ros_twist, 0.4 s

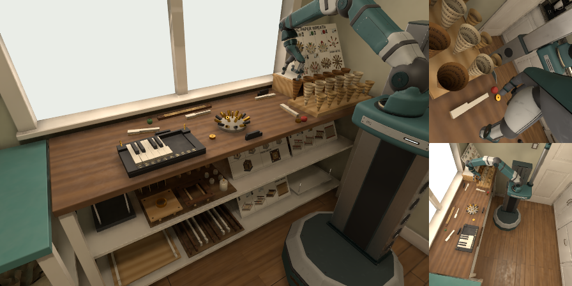R 6 -536 184, 26 -9 -96, -26 95 -16, 46, tips 15 5 125, 15 88 126, 7 44 74. Base. Camera 969 356 574, -42 -73 -54, -87 50 0

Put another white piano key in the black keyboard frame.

twist: {linear: {x: 0.002, y: 0.001, z: -0.230}, angular: {x: 0.25, y: 0.27, z: -0.41}}
gripper: {position: 0.046}
thumb: {thumb_x: 0.000, thumb_y: 0.000, thumb_z: 0.000}
index: {index_x: 0.000, index_y: 0.000, index_z: 0.000}
middle: {middle_x: 0.000, middle_y: 0.000, middle_z: 0.000}
cmd_vel: {linear: {x: 0.000, y: 0.000}, angular: {z: 0.000}}
